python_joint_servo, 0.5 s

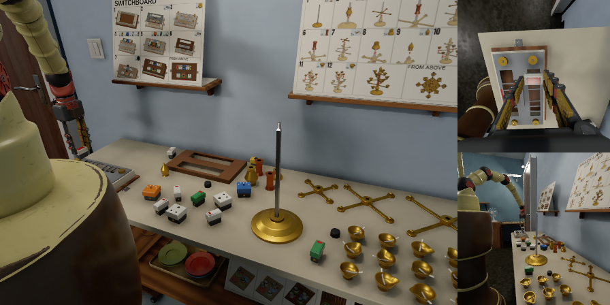R joints -36 50 26 61 0 42 136, 613 418 113, 0 0 -100, 98 -18 0, 44. Torso joints 342. Base. Camera -246 -476 593, 85 28 -45, 28 -96 -5
arm.servo_j([-0.620, 0.871, 0.459, 1.064, 0.004, 0.739, 2.365])
arm.gripper.move(0.044)
torso.move(0.342)
base.move(0.000, 0.000, 0.000)

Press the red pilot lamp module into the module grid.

arm.servo_j([-0.620, 0.914, 0.463, 1.040, 0.003, 0.717, 2.365])
arm.gripper.move(0.035)
